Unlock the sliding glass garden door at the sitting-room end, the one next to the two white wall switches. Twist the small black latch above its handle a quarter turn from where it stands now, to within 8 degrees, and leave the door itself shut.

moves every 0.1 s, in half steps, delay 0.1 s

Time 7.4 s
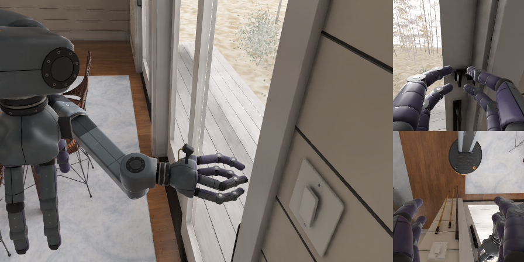C532 R442603352499600500477499597151t522413676i522587676m478587676r478413676e389519269 L537640415600504503503500400026t522524676i522479676m478479676r478521676e387626486

Lt500496500i500501500m500501500r500498500
Lt500495499i500506498m500506498r500494498
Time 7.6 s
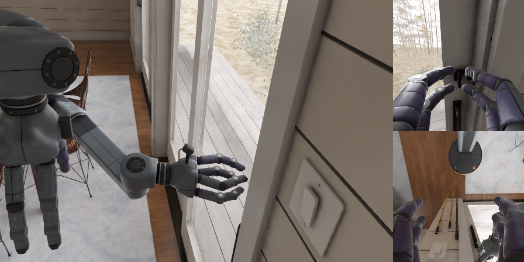C532 R442603352499600500477499597151t522413676i522587676m478587676r478413676e389519269 L537640415600504503503500400019t522522674i522485674m478485674r478515674e387626486

L503502505t500489497i500514495m500514495r500487495
L518504504t500500501i500499500m500499500r500501500
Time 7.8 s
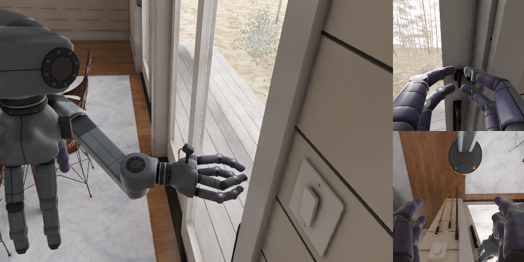C532 R442603352499600500477499597151t522413676i522587676m478587676r478413676e389519269 L537640415600504503503500400009t522517674i522489673m478489673r478511673e387626486

L530504502t500503502i500492503m500492503r500508503
L534504501
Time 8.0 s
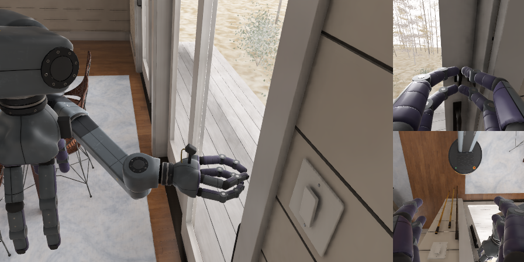C532 R442603352499600500477499597151t522413676i522587676m478587676r478413676e389519269 L539640415600504503503500400008t522517675i522489673m478489673r478511673e388626486

L530504502i500494502m500494502
L522502503
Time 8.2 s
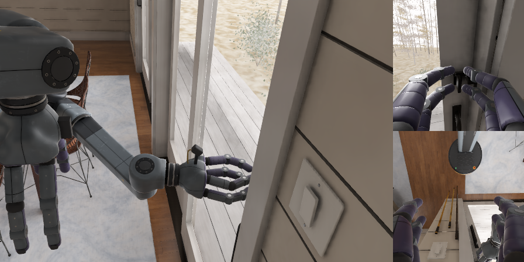C532 R442603352499600500477499597151t522413676i522587676m478587676r478413676e389519269 L543640415600504503503500400018t522520676i522482676m478482676r478518676e390626483

L516502503t500496500i500504500m500504500r500496500
L507502504498500500500t500495500i500505500m500505500
